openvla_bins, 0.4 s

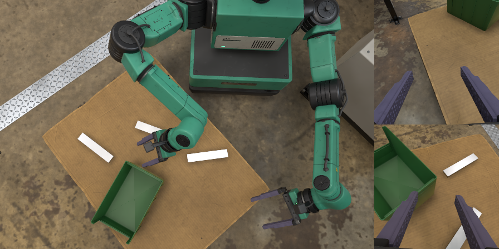R -144 97 841, -64 32 70, -27 -94 19, 62. L 239 286 829, -73 40 55, -38 -91 16, 80. Camera 1172, 0 -18 -98

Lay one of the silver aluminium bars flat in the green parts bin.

140 90 193 128 141 203 198 128 128 128 128 128 128 255
